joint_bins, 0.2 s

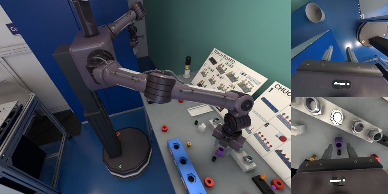R joints 97 51 -128 47 -68 24 -120, 538 -545 58, 0 0 -100, 49 -87 0, 46. L joints 114 4 107 108 65 18 -48, 322 532 143, -1 0 -100, -43 -90 0, 46. Torso joints 796. Base. Camera 180 -795 707, 10 74 -66, 97 -22 -11

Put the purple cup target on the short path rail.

121 127 133 124 130 126 126 106 128 128 128 128 128 128 128 106 128 128 128 128
